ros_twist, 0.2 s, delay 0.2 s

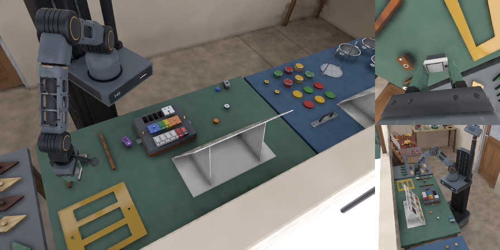R 332 -410 86, 0 0 -100, 65 -76 0, 44. Base. Camera 878 -543 919, -33 53 -78, 80 59 6

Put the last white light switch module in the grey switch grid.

twist: {linear: {x: 0.024, y: 0.263, z: 0.044}, angular: {x: 0.02, y: -0.01, z: 0.26}}
gripper: {position: 0.034}
cmd_vel: {linear: {x: 0.000, y: 0.000}, angular: {z: 0.00}}
